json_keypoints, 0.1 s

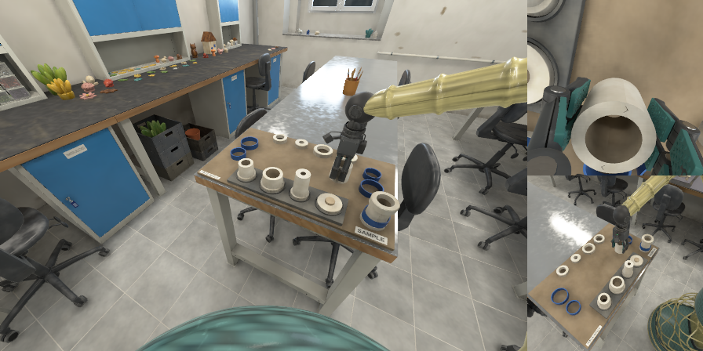R 670 -269 949, -1 0 -100, 89 -45 -1, 66. Base. Camera 134 1 1401, 74 1 -67, 2 -100 0
{"arm": {"points": [671.4, -269.6, 1069.4, 631.7, -249.7, 949.9, 708.3, -288.6, 948.9]}, "base": [0.0, 0.0, 0.000]}

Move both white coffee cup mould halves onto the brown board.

{"arm": {"points": [711.1, -290.6, 1055.4, 678.1, -274.0, 935.5, 743.3, -307.2, 935.3]}, "base": [-0.1, 0.0, 0.000]}
